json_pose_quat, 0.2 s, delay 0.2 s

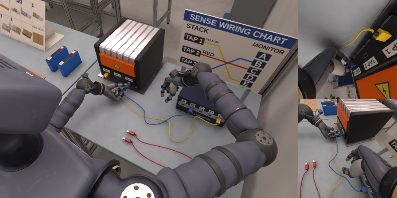R 532 -95 1006, -43 15 -89, 63 76 -18, 12, tips 15 28 124, 15 67 125, 6 43 74, -10 40 66, -22 39 59. L 570 144 913, 83 -55 -2, 9 10 99, 1, tips 13 -36 125, 16 -59 126, 7 -45 63, -10 -42 56, -22 -42 51. Base. Camera 35 -267 1692, 53 27 -80, 46 -89 1
{"right": {"position": [0.532, -0.095, 1.006], "rotation": [0.233, -0.349, -0.908, 0.008], "gripper": 0.012, "thumb": [0.015, 0.028, 0.124], "index": [0.015, 0.067, 0.125], "middle": [0.006, 0.043, 0.074], "ring": [-0.010, 0.040, 0.066], "little": [-0.022, 0.039, 0.059]}, "left": {"position": [0.570, 0.144, 0.913], "rotation": [0.638, 0.604, 0.380, 0.288], "gripper": 0.001, "thumb": [0.013, -0.036, 0.125], "index": [0.016, -0.059, 0.126], "middle": [0.007, -0.045, 0.063], "ring": [-0.010, -0.042, 0.056], "little": [-0.022, -0.042, 0.051]}, "base": [0.000, 0.000, 0.000]}

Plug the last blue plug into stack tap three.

{"right": {"position": [0.533, -0.095, 1.006], "gripper": 0.013, "ring": [-0.010, 0.040, 0.065], "little": [-0.021, 0.039, 0.059]}, "left": {"position": [0.574, 0.147, 0.914], "rotation": [0.582, 0.583, 0.438, 0.359], "gripper": 0.000, "thumb": [0.017, -0.053, 0.119], "index": [0.019, -0.043, 0.120], "ring": [-0.011, -0.043, 0.056]}}
